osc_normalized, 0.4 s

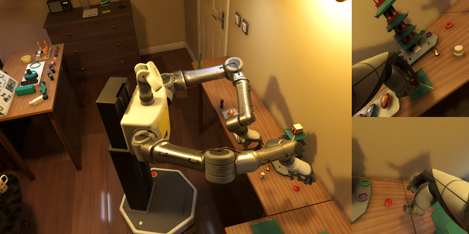R 778 -191 911, 9 4 -99, 97 -25 8, 44, tips 14 21 134, 26 81 135, 7 81 135, -11 44 71. L 587 39 820, 0 0 -100, -96 -28 0, 36, tips 14 -25 134, 26 -77 135, 7 -77 135, -11 -43 72. Base. Camera 424 -972 1995, -17 71 -68, 98 16 -8

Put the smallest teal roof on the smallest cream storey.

[0.000, 0.000, 0.000, 0.000, 0.000, 0.000, 0.15, 0.000, 0.000, 0.000, 0.000, 0.000, 0.000, 0.000, 0.000, 0.000, 0.000, 0.000, 0.000, 0.000, -0.002, -0.060, 0.000, 0.000, 0.000, 0.34, 0.001, -0.008, 0.000, 0.000, 0.014, 0.000, 0.000, 0.007, 0.000, 0.000, 0.000, 0.000, 0.000, 0.000, 0.000]
